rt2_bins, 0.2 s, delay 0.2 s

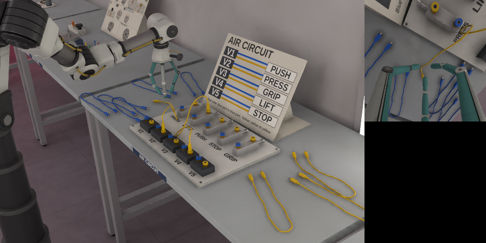R 667 -247 52, 2 2 -100, -83 56 0, 36, tips 0 -24 199, 21 12 199, -22 12 199. Base. Camera -916 -1140 902, 78 41 -48, 43 -90 -7

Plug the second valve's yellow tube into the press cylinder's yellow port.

0 129 132 133 131 128 157 201 128 128 128 128 128 128 128 128 128 128 128 128
